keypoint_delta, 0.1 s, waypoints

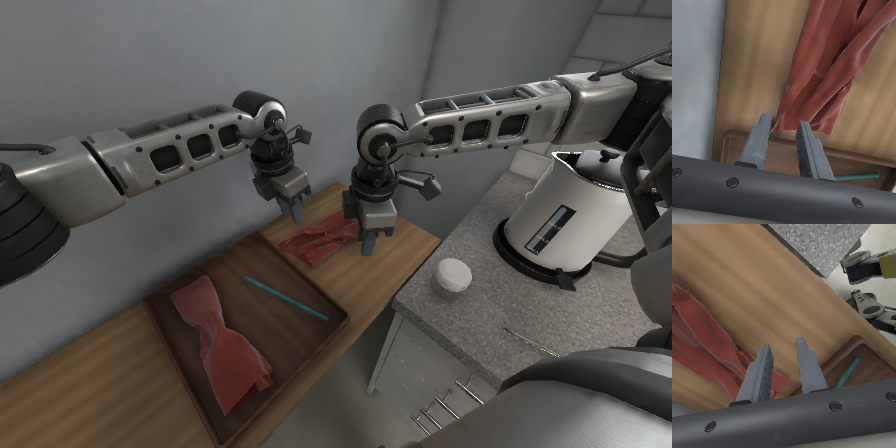R 55 354 306, -1 100 -1, 12 -1 -99, 25. L -93 353 385, 9 99 9, 71 0 -70, 28. Base. Head -22 45. Camera 441, 0 71 71, 100 0 0

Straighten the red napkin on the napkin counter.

R528496565484499495507500501 L500500500500501500500501501 B500500500 E500500
